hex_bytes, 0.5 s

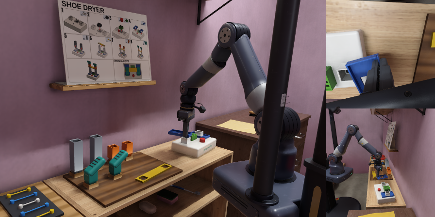R 128 375 1229, 0 100 -1, -40 -1 -92, 2. Base. Camera 1227, 1 20 98, 100 -5 0

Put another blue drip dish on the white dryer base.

81D5768AA81C80BA3AFFF800800800
